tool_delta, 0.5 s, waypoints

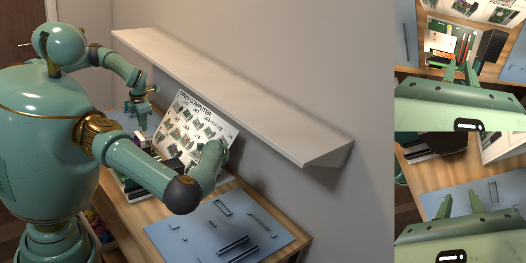R 89 823 941, -18 94 29, 84 -1 55, 39. L -136 729 1173, 13 99 8, 54 0 -84, 22. Base. Camera 964, 6 53 85, 99 -11 0

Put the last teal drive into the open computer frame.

R501500500500500500500 L510300504501505497500 B500500500
